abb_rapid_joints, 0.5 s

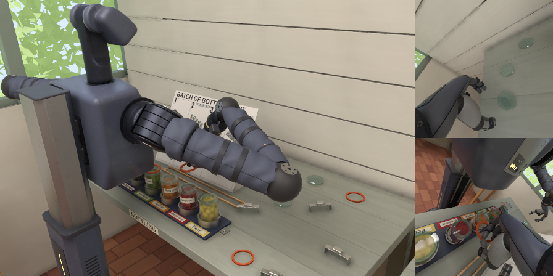R joints 47 57 -47 140 106 -84 -47, 256 -141 133, 1 0 -100, -54 84 -1, 0, tips 18 37 106, 19 53 109, 7 46 63, -10 43 56, -22 42 51. L joints 87 109 -101 131 49 -57 61, 370 471 92, 0 0 -100, -91 -42 0, 67, tips 15 -6 124, 24 -87 125, 7 -87 125, -10 -40 66, -21 -39 60. Torso joints 690. Base. Camera -445 -961 700, 62 68 -40, 72 -69 -6
T_ROB_R: MoveAbsJ [46.7,57.2,-47.3,140.4,106.1,-84.3,-46.7], vmax, fine, tool0;
T_ROB_R: g_MoveTo 0.0;
T_ROB_R: Set_thumb [17.6,37.4,106.1];
T_ROB_R: Set_index [18.8,52.7,108.7];
T_ROB_R: Set_middle [6.7,45.5,62.9];
T_ROB_R: Set_ring [-9.9,43.3,56.4];
T_ROB_R: Set_little [-22.1,41.7,50.9];
T_ROB_L: MoveAbsJ [86.7,108.6,-101.2,131.4,48.7,-56.6,61.3], vmax, fine, tool0;
T_ROB_L: g_MoveTo 66.6;
T_ROB_L: Set_thumb [15.2,-5.8,124.4];
T_ROB_L: Set_index [24.1,-87.5,125.4];
T_ROB_L: Set_middle [6.5,-87.3,125.5];
T_ROB_L: Set_ring [-9.9,-40.3,65.8];
T_ROB_L: Set_little [-21.4,-38.6,60.0];
Set_torso [690.4];
Set_base [0.0,0.0,0.0];

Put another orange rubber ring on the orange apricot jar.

T_ROB_R: MoveAbsJ [48.8,40.4,-58.6,141.3,96.2,-87.6,-41.4], vmax, fine, tool0;
T_ROB_R: Set_thumb [19.6,49.2,99.1];
T_ROB_R: Set_index [22.0,40.6,100.6];
T_ROB_R: Set_middle [6.6,45.5,62.8];
T_ROB_R: Set_ring [-10.0,43.0,56.7];
T_ROB_R: Set_little [-21.9,41.7,50.9];
T_ROB_L: MoveAbsJ [86.7,108.6,-101.2,131.5,48.7,-56.6,61.4], vmax, fine, tool0;
T_ROB_L: g_MoveTo 66.7;
T_ROB_L: Set_thumb [15.3,-5.8,124.4];
T_ROB_L: Set_index [24.0,-87.6,125.4];
T_ROB_L: Set_middle [6.5,-87.3,125.4];
T_ROB_L: Set_little [-21.2,-38.6,60.1];
